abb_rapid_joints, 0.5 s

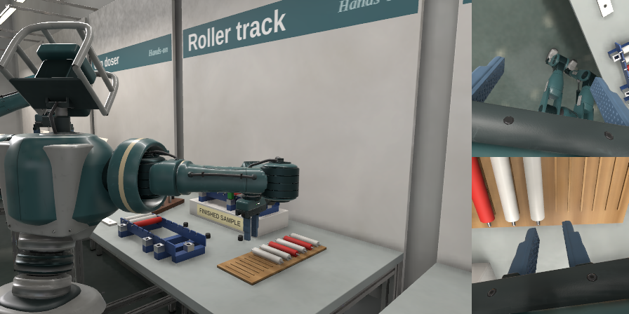R joints 91 85 -96 115 -92 85 -41, 365 -402 79, 0 1 -100, -95 32 0, 31. L joints 148 68 -117 103 117 -112 53, 362 361 338, 0 -1 -100, 29 -96 1, 110. Torso joints 401. Base. Camera -658 -664 468, 95 29 -13, 29 -96 1
T_ROB_R: MoveAbsJ [90.7,85.1,-96.3,115.1,-92.0,84.5,-41.0], vmax, fine, tool0;
T_ROB_R: g_MoveTo 30.9;
T_ROB_L: MoveAbsJ [147.8,67.7,-116.6,103.2,117.2,-111.8,53.0], vmax, fine, tool0;
T_ROB_L: g_MoveTo 110.0;
Set_torso [401.1];
Set_base [0.0,0.0,0.0];

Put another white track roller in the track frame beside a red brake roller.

T_ROB_R: MoveAbsJ [87.3,89.9,-97.1,109.3,-92.9,80.7,-41.2], vmax, fine, tool0;
Set_base [-0.1,-0.1,0.0];
